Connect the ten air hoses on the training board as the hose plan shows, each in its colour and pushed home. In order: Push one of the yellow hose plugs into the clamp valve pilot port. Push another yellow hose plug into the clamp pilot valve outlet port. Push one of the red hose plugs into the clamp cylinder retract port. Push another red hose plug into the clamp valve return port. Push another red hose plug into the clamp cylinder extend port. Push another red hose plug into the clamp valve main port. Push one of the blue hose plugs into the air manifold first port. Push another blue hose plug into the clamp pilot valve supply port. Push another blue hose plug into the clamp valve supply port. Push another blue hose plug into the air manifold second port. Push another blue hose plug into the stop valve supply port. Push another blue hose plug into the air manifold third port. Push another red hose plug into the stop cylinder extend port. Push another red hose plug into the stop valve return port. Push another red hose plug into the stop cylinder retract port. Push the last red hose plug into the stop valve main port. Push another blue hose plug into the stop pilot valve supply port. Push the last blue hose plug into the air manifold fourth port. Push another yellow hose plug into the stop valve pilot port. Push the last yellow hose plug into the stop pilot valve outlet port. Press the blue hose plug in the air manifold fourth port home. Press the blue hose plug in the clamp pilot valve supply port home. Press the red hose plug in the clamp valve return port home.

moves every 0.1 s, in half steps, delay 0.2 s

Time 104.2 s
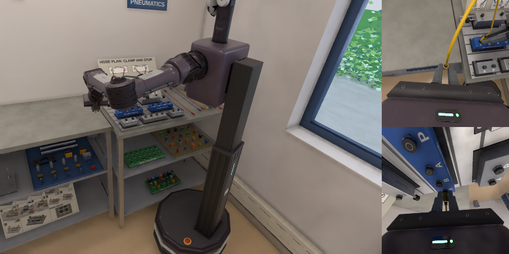C531 R414675578446582479536500407013e530637600 L394658531476582552591500541012e454585436

R506498500
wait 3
R506496500
R506494500
R504492499
R504490499
R504488499
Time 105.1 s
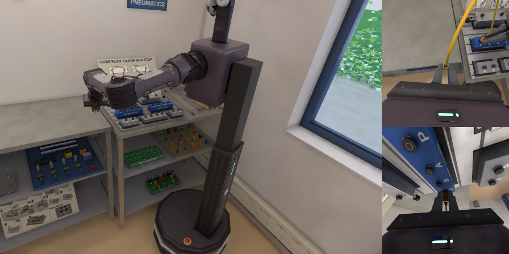C531 R414675578446582479536500407013e530637600 L394658531476582552591500541012e454585435

R506496500
hold
hold
hold
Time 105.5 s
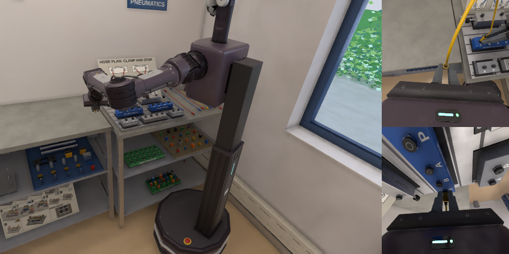C531 R414675578447582479536500407013e530637600 L394658531476582552591500541012e454585435

hold
hold
R503498500
hold
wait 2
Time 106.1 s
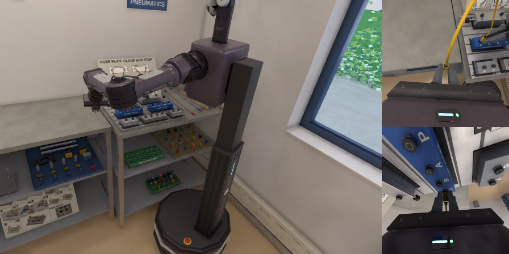C531 R414675578446582479536500407013e530637600 L395658531476582552591500541012e454585435

R504498502500500500514
R504498502500500500509
hold
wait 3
R503494500
